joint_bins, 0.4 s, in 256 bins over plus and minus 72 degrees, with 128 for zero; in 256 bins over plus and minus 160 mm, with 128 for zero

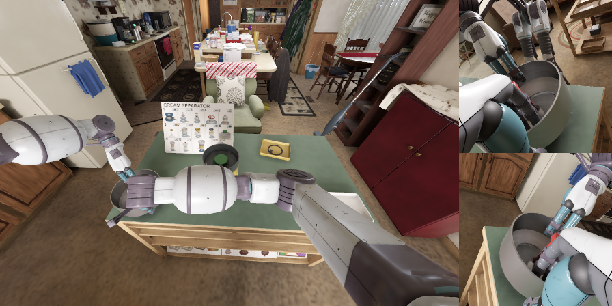R joints 78 3 -87 106 27 -78 55, 481 332 865, 0 0 -100, 71 71 0, 26, tips 21 35 154, 30 81 155, 6 82 155. L joints 103 61 -104 77 123 -89 -126, 619 472 864, 0 0 -100, 70 71 0, 34, tips 21 -30 153, 30 -83 155, 6 -84 154. Torso joints 491. Base. Head 0 45. Camera 191 0 1459, 71 0 -71, 0 -100 0

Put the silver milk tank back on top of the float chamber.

128 128 128 128 128 128 128 20 128 134 128 128 122 128 128 122 128 128 128 128 128 128 128 128 44 128 124 128 128 133 128 128 133 128 128 128 128 128 128 128
